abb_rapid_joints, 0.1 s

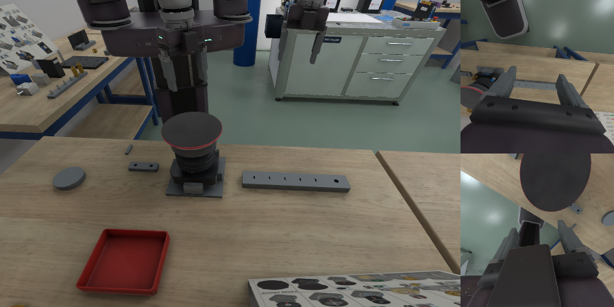R joints -34 13 21 121 3 22 8, 315 -12 263, 2 4 -100, 39 -92 -3, 81. L joints 27 4 23 126 4 28 -57, 302 305 290, 1 -3 -100, 43 90 -3, 81. Torso joints 880. Base. Camera 851 -71 499, -69 23 -68, 30 95 2
T_ROB_R: MoveAbsJ [-33.9,13.5,21.2,120.7,2.8,22.3,8.4], vmax, fine, tool0;
T_ROB_R: g_MoveTo 81.4;
T_ROB_L: MoveAbsJ [27.4,3.9,22.8,126.0,4.4,27.7,-56.9], vmax, fine, tool0;
T_ROB_L: g_MoveTo 81.4;
Set_torso [880.0];
Set_base [0.0,0.0,0.0];

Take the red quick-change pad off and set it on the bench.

T_ROB_R: MoveAbsJ [-30.0,13.2,22.0,121.0,4.6,20.9,-5.2], vmax, fine, tool0;
T_ROB_R: g_MoveTo 78.4;
T_ROB_L: MoveAbsJ [21.5,4.9,24.3,125.5,8.1,25.3,-63.5], vmax, fine, tool0;
Set_base [-0.1,0.0,0.0];
